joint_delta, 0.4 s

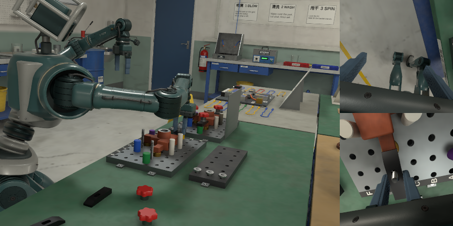R joints 86 35 -81 86 -94 97 16, 518 -168 62, 0 0 -100, -57 82 0, 26. L joints 111 46 -77 97 -71 115 -123, 425 225 264, 0 0 -100, 0 -100 0, 110. Torso joints 279. Base. Camera -242 -1299 467, 52 82 -24, 85 -52 7

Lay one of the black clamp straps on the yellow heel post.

R501504501506502502502474
